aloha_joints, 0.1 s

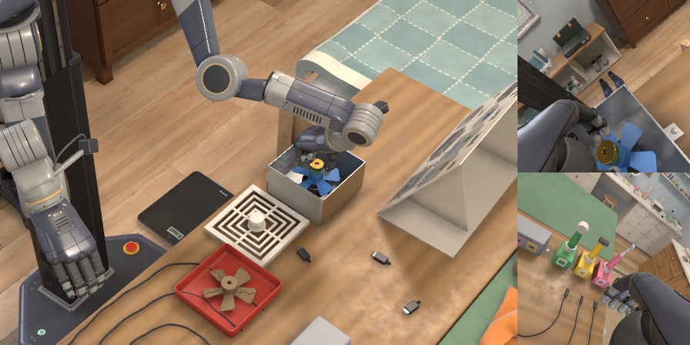R joints 33 23 8 124 13 -112 -14, 385 -356 304, 0 0 -100, 96 -29 0, 62, tips 14 8 125, 21 85 125, 4 86 125, -12 86 122, -28 88 109. L joints -17 50 47 42 -49 -116 157, 468 265 86, 0 0 -100, 99 -15 0, 38, tips 15 -20 124, 24 -74 125, 7 -73 125, -10 -40 66, -21 -39 59. Torso joints 703. Base. Camera 1098 -906 1465, -38 57 -73, 82 58 2
[-0.289, 0.867, 0.814, 0.731, -0.857, -2.033, 2.734, 0.40, 0.015, -0.020, 0.124, 0.024, -0.074, 0.125, 0.007, -0.073, 0.125, -0.010, -0.040, 0.066, -0.021, -0.039, 0.059, 0.573, 0.395, 0.131, 2.168, 0.229, -1.957, -0.253, 0.65, 0.014, 0.008, 0.125, 0.021, 0.085, 0.125, 0.004, 0.086, 0.125, -0.012, 0.086, 0.122, -0.028, 0.088, 0.109, 0.703, 0.000, 0.000, 0.000]

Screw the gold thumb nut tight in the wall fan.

[-0.284, 0.869, 0.812, 0.727, -0.858, -2.032, 2.731, 0.34, 0.015, -0.024, 0.124, 0.024, -0.069, 0.125, 0.007, -0.069, 0.125, -0.010, -0.040, 0.066, -0.021, -0.039, 0.059, 0.572, 0.395, 0.130, 2.166, 0.228, -1.957, -0.252, 0.65, 0.015, 0.008, 0.125, 0.021, 0.086, 0.125, 0.004, 0.086, 0.125, -0.012, 0.086, 0.122, -0.028, 0.088, 0.109, 0.703, 0.000, 0.000, 0.000]
